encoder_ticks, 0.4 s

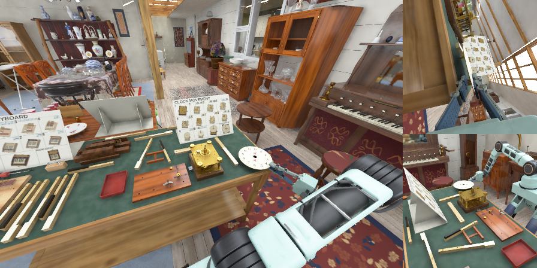R joints 90 67 3 86 72 96 -64, 313 -436 36, 94 34 0, 0 0 100, 16. Torso joints 230. Base. Camera 2 103 603, 76 -30 -58, -37 -93 0
3068,2811,2077,3030,2868,3144,1319,16,230,0,0,2048

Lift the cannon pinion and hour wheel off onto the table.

3093,2821,2065,3000,2848,3172,1331,16,230,0,0,2048
